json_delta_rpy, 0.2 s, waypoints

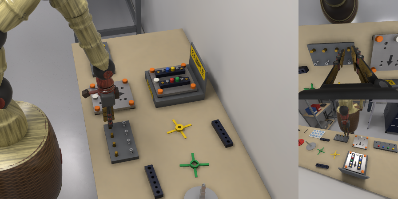R 414 104 69, 1 0 -100, 0 100 0, 24. Base. Camera 308 -1055 1298, 17 70 -69, 97 -23 0

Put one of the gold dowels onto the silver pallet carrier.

{"arm": {"position": {"x": -0.5, "y": 0.9, "z": -7.9}, "rotation": {"roll": -0.3, "pitch": 0.5, "yaw": -0.2}, "grip": 0.19}, "base": {"forward": 0.0, "left": -0.2, "turn_left": 0.0}}
